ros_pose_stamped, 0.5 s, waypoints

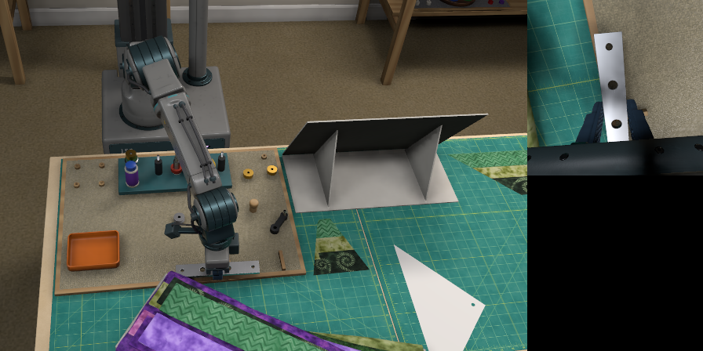R 668 118 44, -8 6 -100, -99 8 8, 30. Base. Camera 1443 -17 1223, -65 18 -74, 16 98 9
pose: {position: {x: 0.6685, y: 0.1185, z: 0.0442}, orientation: {x: 0.677, y: -0.735, z: -0.048, w: 0.007}}
gripper: {position: 0.0297}
base: {forward: 0.0000, left: 0.0000, turn_left: 0.000}

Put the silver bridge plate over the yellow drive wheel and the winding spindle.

pose: {position: {x: 0.4868, y: 0.0966, z: 0.1189}, orientation: {x: 0.693, y: -0.721, z: -0.021, w: 0.000}}
gripper: {position: 0.0270}
base: {forward: 0.0001, left: 0.0000, turn_left: 0.000}
